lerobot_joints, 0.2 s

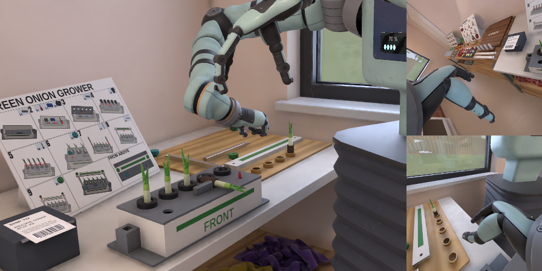R joints 67 61 -91 108 -111 130 57, 240 -303 144, -36 -63 -69, -87 49 1, 15, tips 13 20 105, 13 59 106, 6 36 62. L joints 71 48 -43 119 103 -131 119, 458 115 334, 0 0 -100, -100 0 0, 81, tips 13 10 103, 18 -89 104, 3 -90 105. Torso joints 362. Base. Camera 753 667 421, -36 -90 -25, -92 38 -5
{"right_j1.pos": 67.2, "right_j2.pos": 61.2, "right_j3.pos": -91.2, "right_j4.pos": 107.6, "right_j5.pos": -111.1, "right_j6.pos": 130.0, "right_j7.pos": 56.8, "right_grip.pos": 19, "right_thumb_x.pos": 12.7, "right_thumb_y.pos": 19.8, "right_thumb_z.pos": 104.7, "right_index_x.pos": 12.7, "right_index_y.pos": 59.2, "right_index_z.pos": 105.7, "right_middle_x.pos": 5.6, "right_middle_y.pos": 36.1, "right_middle_z.pos": 62.2, "left_j1.pos": 70.7, "left_j2.pos": 47.5, "left_j3.pos": -43.2, "left_j4.pos": 119.2, "left_j5.pos": 102.6, "left_j6.pos": -131.0, "left_j7.pos": 118.6, "left_grip.pos": 100, "left_thumb_x.pos": 12.7, "left_thumb_y.pos": 10.3, "left_thumb_z.pos": 103.3, "left_index_x.pos": 17.8, "left_index_y.pos": -89.0, "left_index_z.pos": 104.3, "left_middle_x.pos": 3.5, "left_middle_y.pos": -89.5, "left_middle_z.pos": 105.2, "t1.pos": 361.9, "forward.pos": 0.0, "left.pos": 0.0, "turn_left.pos": 0.0}

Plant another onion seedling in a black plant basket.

{"right_j1.pos": 73.0, "right_j2.pos": 52.6, "right_j3.pos": -95.4, "right_j4.pos": 103.4, "right_j5.pos": -114.0, "right_j6.pos": 133.6, "right_j7.pos": 51.7, "right_grip.pos": 19, "right_thumb_x.pos": 12.7, "right_thumb_y.pos": 19.8, "right_thumb_z.pos": 104.7, "right_index_x.pos": 12.6, "right_index_y.pos": 59.0, "right_index_z.pos": 105.7, "right_middle_x.pos": 5.5, "right_middle_y.pos": 36.1, "right_middle_z.pos": 62.3, "left_j1.pos": 70.7, "left_j2.pos": 47.6, "left_j3.pos": -43.1, "left_j4.pos": 119.2, "left_j5.pos": 102.6, "left_j6.pos": -131.0, "left_j7.pos": 118.6, "left_grip.pos": 100, "left_thumb_x.pos": 12.7, "left_thumb_y.pos": 10.3, "left_thumb_z.pos": 103.3, "left_index_x.pos": 17.8, "left_index_y.pos": -89.0, "left_index_z.pos": 104.3, "left_middle_x.pos": 3.5, "left_middle_y.pos": -89.5, "left_middle_z.pos": 105.2, "t1.pos": 361.9, "forward.pos": 0.0, "left.pos": 0.0, "turn_left.pos": 0.0}
